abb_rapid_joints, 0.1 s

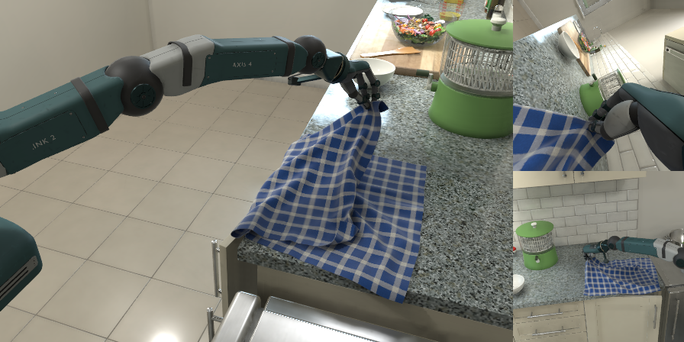R joints 39 67 30 22 -25, 731 -553 1055, 17 -47 -87, 89 -30 34, 0, tips 14 40 124, 21 51 126, 2 49 125. Torso joints 631. Camera -310 -640 1523, 79 27 -55, 33 -94 1
MoveAbsJ [39.4,67.1,30.4,21.7,-24.9], vmax, fine, tool0;
g_MoveTo 0.0;
Set_thumb [14.5,40.4,123.6];
Set_index [21.1,50.8,125.7];
Set_middle [2.3,49.1,124.8];
Set_torso [630.7];

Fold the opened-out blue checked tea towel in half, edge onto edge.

MoveAbsJ [39.0,67.8,28.4,19.3,-24.8], vmax, fine, tool0;
g_MoveTo 0.1;
Set_thumb [21.0,78.2,101.4];
Set_index [18.1,22.9,109.6];
Set_middle [5.1,37.1,116.9];
